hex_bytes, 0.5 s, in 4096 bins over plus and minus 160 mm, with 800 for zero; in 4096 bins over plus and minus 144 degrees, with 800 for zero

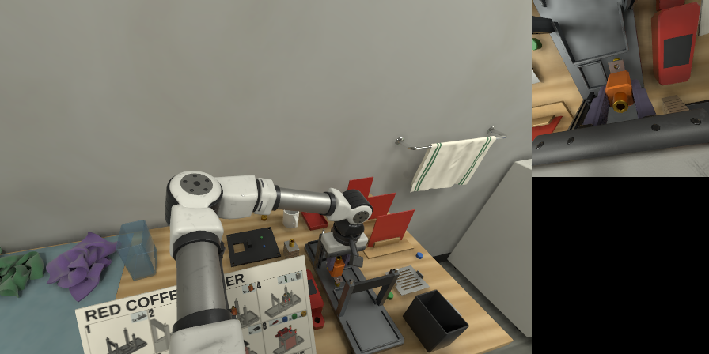R 206 596 420, 0 100 1, -97 0 -23, 34. Base. Camera 680, 0 57 82, 100 0 0

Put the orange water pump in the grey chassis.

7FD8038908008008006E7800800800
